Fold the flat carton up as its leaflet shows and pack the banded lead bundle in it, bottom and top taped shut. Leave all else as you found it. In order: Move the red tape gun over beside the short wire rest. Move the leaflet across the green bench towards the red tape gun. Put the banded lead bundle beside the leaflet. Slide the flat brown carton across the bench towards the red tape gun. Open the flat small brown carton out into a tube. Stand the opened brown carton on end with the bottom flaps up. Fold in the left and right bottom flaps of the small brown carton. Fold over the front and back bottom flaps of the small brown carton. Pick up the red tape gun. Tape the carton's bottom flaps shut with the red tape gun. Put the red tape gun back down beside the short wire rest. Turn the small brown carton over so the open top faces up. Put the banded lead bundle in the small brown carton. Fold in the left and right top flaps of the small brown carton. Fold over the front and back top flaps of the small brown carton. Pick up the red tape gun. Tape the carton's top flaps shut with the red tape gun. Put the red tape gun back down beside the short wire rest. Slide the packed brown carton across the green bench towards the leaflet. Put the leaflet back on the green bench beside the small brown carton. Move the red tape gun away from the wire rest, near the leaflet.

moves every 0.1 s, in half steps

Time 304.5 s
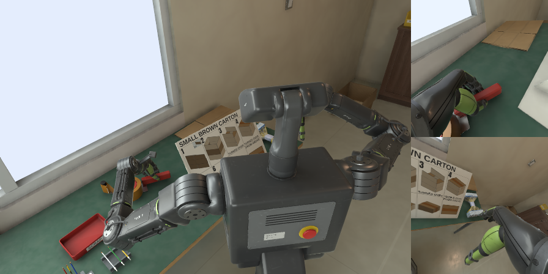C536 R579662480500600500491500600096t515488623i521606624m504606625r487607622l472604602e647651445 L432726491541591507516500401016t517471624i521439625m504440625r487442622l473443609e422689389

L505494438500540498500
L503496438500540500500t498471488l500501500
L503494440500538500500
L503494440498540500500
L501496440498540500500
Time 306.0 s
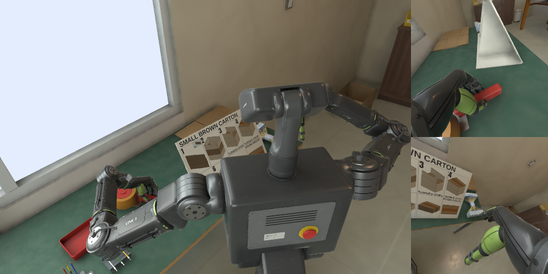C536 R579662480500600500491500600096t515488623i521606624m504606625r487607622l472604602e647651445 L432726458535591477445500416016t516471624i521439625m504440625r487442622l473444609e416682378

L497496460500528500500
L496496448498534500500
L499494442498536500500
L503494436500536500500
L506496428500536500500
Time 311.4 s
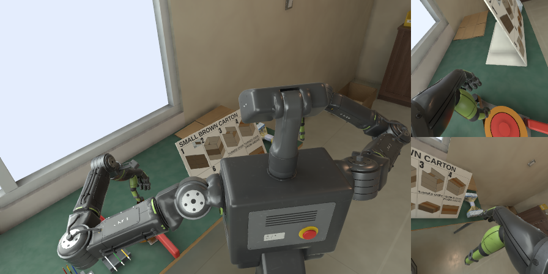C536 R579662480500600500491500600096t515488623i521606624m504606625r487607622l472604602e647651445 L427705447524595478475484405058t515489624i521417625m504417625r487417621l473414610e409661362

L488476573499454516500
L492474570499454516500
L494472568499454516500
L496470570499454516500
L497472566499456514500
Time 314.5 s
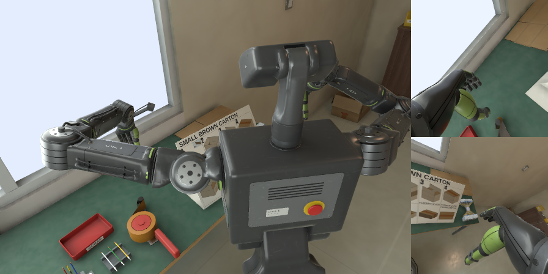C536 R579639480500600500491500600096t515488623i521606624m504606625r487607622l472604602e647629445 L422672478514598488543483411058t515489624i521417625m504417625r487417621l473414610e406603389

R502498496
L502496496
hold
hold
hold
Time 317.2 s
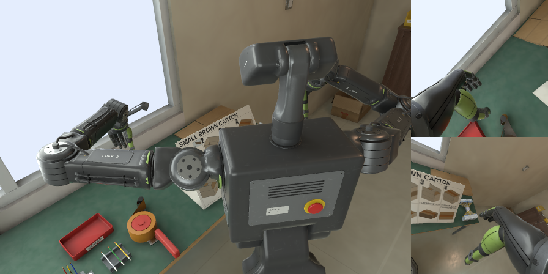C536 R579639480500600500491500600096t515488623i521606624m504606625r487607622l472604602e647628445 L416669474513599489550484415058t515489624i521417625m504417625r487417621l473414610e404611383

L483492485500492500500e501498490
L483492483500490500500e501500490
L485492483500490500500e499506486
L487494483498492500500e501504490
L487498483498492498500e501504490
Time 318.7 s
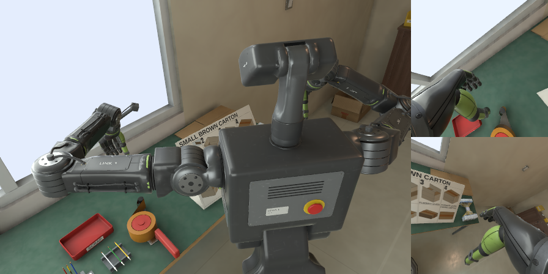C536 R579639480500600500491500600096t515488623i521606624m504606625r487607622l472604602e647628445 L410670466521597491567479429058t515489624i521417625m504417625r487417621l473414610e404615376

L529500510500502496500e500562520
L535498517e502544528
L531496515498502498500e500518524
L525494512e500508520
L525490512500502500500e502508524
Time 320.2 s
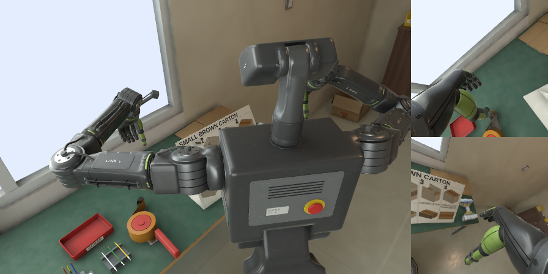C536 R579639480500600500491500600096t515488623i521606624m504606625r487607622l472604602e647628445 L426663477516598489564481425058t515489624i521417625m504417625r487417621l473414610e405621392

L510482505502502506500e503490516
L508484503500502506500e503490516
L506484502500500506500e501490512
L506484502502500504500e501488512
L506488502502500504500e501492510
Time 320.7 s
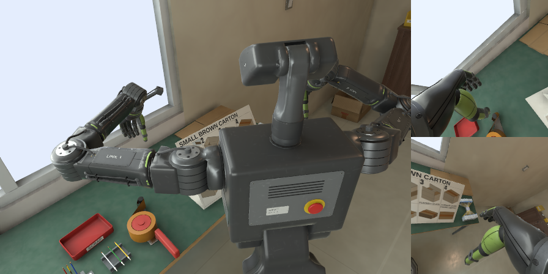C536 R579639480500600500491500600096t515488623i521606624m504606625r487607622l472604602e647628445 L428659479511599489564485425058t515489624i521417625m504417625r487417621l473414610e406618395

L504490500e499494508
L502492498500500502500e501496508
L502492498e502496504
Le502498504
hold
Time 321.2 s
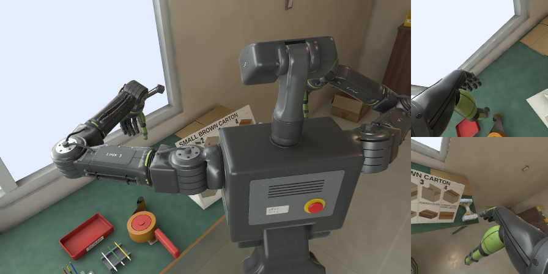C536 R579639480500600500491500600096t515488623i521606624m504606625r487607622l472604602e647628445 L428657479509599489564486425058t515489624i521417625m504417625r487417621l473414610e406617396

hold
hold
L539494517
L575490534500500502500
L591488542e530492581
L591488540
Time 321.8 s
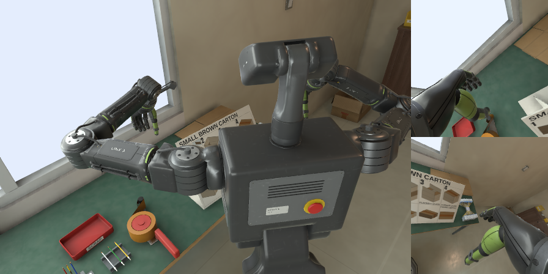C536 R579639480500600500491500600096t515488623i521606624m504606625r487607622l472604602e647628445 L440656485509599489564486425058t515489624i521417625m504417625r487417621l473414610e410616408

L589488537
L591490536
L590492533
Re502500500 L590496533e552492570
L590498533500502500500
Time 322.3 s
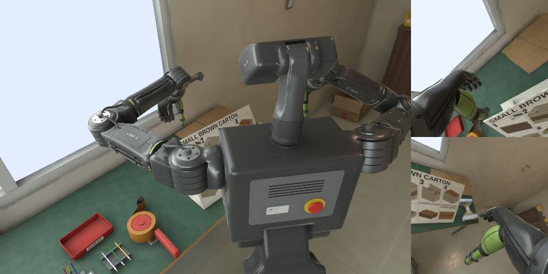C536 R579639480500600500491500600096t515488623i521606624m504606625r487607622l472604602e647628445 L464654496509599489564486425058t515489624i521417625m504417625r487417621l472414610e422615429

L590496533
L590496531
L592496530
L592498530502500500500
L588498527e578492549
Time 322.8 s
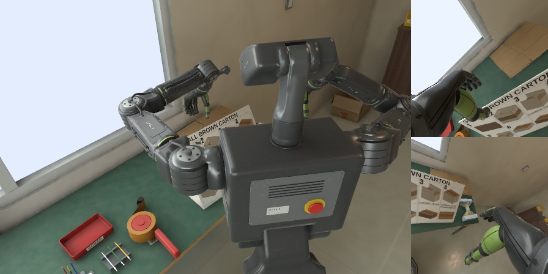C536 R579639480500600500491500600096t515488623i521606624m504606625r487607622l472604602e647628445 L489654506508599489564486424058t515489624i521417625m504417625r487417621l473414610e441614445

L575500520e565490535
L559498515
L532498507
hold
hold
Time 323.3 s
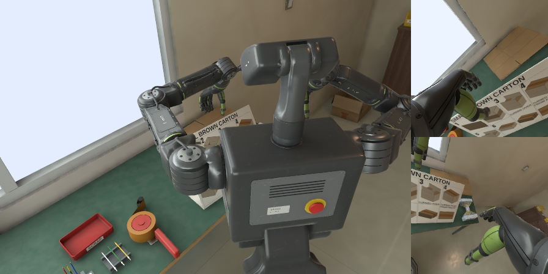C536 R579639480500600500491500600096t515488623i521606624m504606625r487607622l472604602e647628445 L503654510508599489564487424058t515489624i521417625m504417625r487417621l473414610e452613451

hold
hold
hold
L496498496
hold
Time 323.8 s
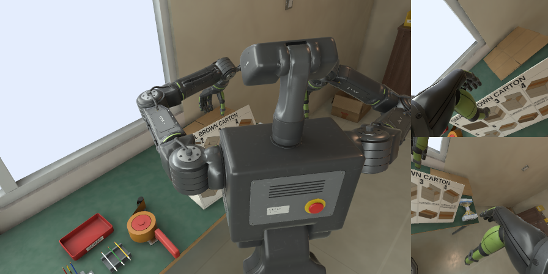C536 R579639480500600500491500600096t515488623i521606624m504606625r487607622l472604602e647628445 L502654509508599489564487424058t515489624i521417625m504417625r487417621l472414610e451613451

hold
hold
L490532501494500496500
L484564505491498493500
L492578497493498493500
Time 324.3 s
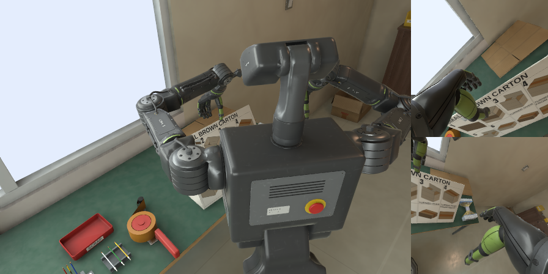C536 R579639480500600500491500600096t515488623i521606624m504606625r487607622l472604602e647628445 L500663510511598485564481425058t515489624i521417625m504417625r487417621l472414610e450617451

L505572486
L514558481498500498500
L516538481
L511518487
L502506494
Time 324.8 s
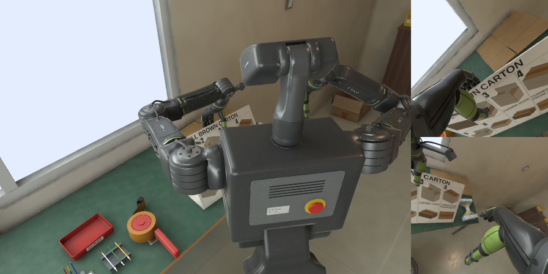C536 R579639480500600500491500600096t515488623i521606624m504606625r487607622l472604602e647628445 L503675507513598484564479426058t515489624i521417625m504417625r487417621l473414610e450625450

hold
hold
Lt500494500i500505500m500505500r500505500l500504500
hold
Li500505500m500505500r500505500
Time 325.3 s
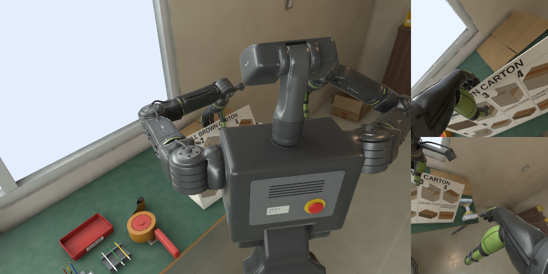C536 R579639480500600500491500600096t515488623i521606624m504606625r487607622l472604602e647628445 L503675507513598484564479426049t515485624i521421625m504421625r487421621l473418610e450625450

Lt500496500i500505500m500505500r500505500l500503500
Lt500496500i500505500m500505500r500505500l500503500
Li500505500m500505500r500505500l500503500
Lt500497500i500505500m500505500r500505500l500503500
Lt500497500i500505500m500505500r500505500l500503500
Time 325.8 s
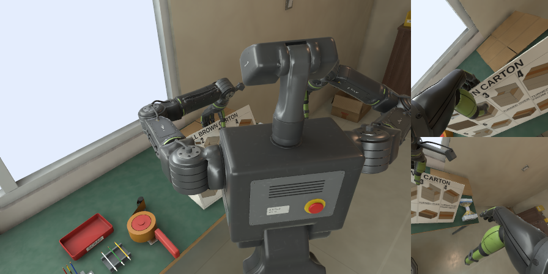C536 R579639480500600500491500600096t515488623i521606624m504606625r487607622l472604602e647628445 L503675507513598484564479426038t515480624i521428625m504428625r487427621l473422610e450625450

Lt499497500i500505500m500505500r500505500l500503500
Lt499497500i500505500m500505500r500505500l500503500
Lt500497500i500505500m500505500r500505500l500503500
Lt500496500i500505500m500505500r500505500l500503500
Li500505500m500505500r500505500l500504500
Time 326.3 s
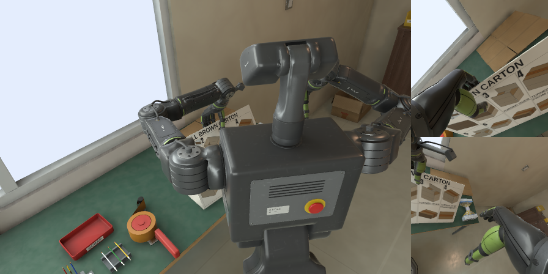C536 R579639480500600500491500600096t515488623i521606624m504606625r487607622l472604602e647628445 L503675507513598484564479426025t515476624i521436625m504436625r487435621l473426610e450625450

Lt500502500i500505500m500505500r500505500l500504500
Li500505500m500505500r500505500l500504500
Li500505500m500505500r500505500l500505500
Li500505500m500505500r500505500l500505500
Li500505500m500505500r501500500l500506500
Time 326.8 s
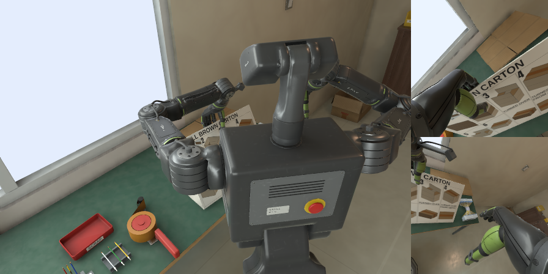C536 R579639480500600500491500600096t515488623i521606624m504606625r487607622l472604602e647628445 L503675507513598484564479426019t515478624i521444626m504444626r487443622l473434610e450625450

Li500506500m500505500r500499500l500506500
Lt500498501i500503500m500501500r500501500l500508500
Lt501490499i500503498m500501499r500501500l500511500
Lt502480496i500507496m500503498r500503499
Lt503473490i499512493m500506496r500504498
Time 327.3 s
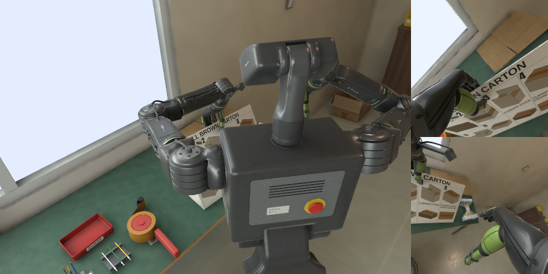C536 R579639480500600500491500600096t515488623i521606624m504606625r487607622l472604602e647628445 L503675507513598484564479426002t516465623i521450624m504448624r488444621l472446610e450625450

Lt502475490i499514494m500509496l501503499
Lt502480492l501504498
Lt502482493i498514495m501506498
Lt502479492i496515494m501507498l501503499
Lt501478491
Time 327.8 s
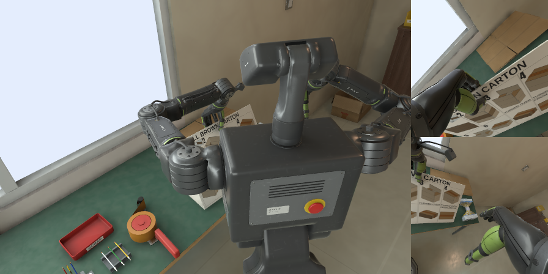C536 R579639480500600500491500600096t515488623i521606624m504606625r487607622l472604602e647628445 L503675507513598484563479426000t517464622i523452625m504451624r487447620l472448609e450625450

hold
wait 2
L498494498
L498490496
L498488496t503476490i498517492m501509496
L498486498e502486502
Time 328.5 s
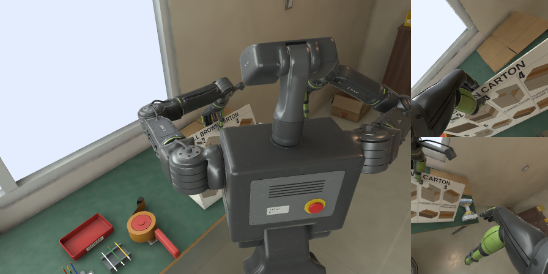C536 R579639480500600500491500600096t515488623i521606624m504606625r487607622l472604602e647628445 L503674506513598484563479426000t516464622i521452625m504452625r487447620l472448609e450625450

L500486498
L498484498
L498488498
hold
hold
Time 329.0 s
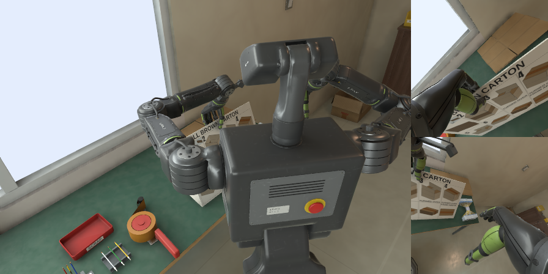C536 R579639480500600500491500600096t515488623i521606624m504606625r487607622l472604602e647628445 L503672507513598484564479426000t516465623i520452625m505452625r487447620l473449609e450622450

L472470500
L442448503
L419456507
L411480507500498500500i498518491
L407492508
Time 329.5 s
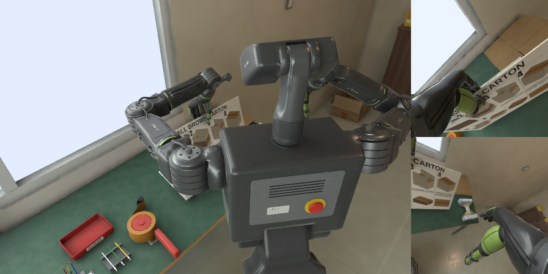C536 R579639480500600500491500600096t515488623i521606624m504606625r487607622l472604602e647628445 L488665508513598484564479426000t516465623i521453625m505453625r487447620l473450609e441619445

L409496511500498500500e454498468
Re496508504 L409496511500498500500e460494469
L411494511500496500500e462494469
L411496513
L412496519502498500500
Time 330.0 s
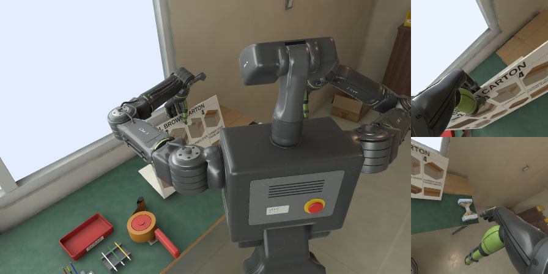C536 R579639480500600500491500600096t515488623i521606624m504606625r487607622l472604602e647628445 L466664511513598484566479427000t516465623i521453625m505453625r487447620l473450609e430618437

L416498527
L419496538500498500500
L422498544
L424500544
L421498536
